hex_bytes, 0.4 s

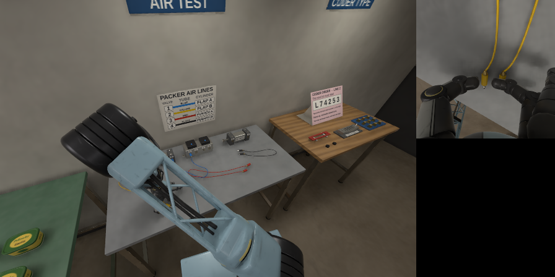R -239 894 456, 11 99 -1, 36 -3 93, 23, tips 0 -24 158, 30 125 157, 0 22 160, -30 123 159. Base. Camera 915, 0 65 76, 100 0 0

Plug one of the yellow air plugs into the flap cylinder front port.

80475084E8037FE813D90800800800800800800800800800800800800800800800
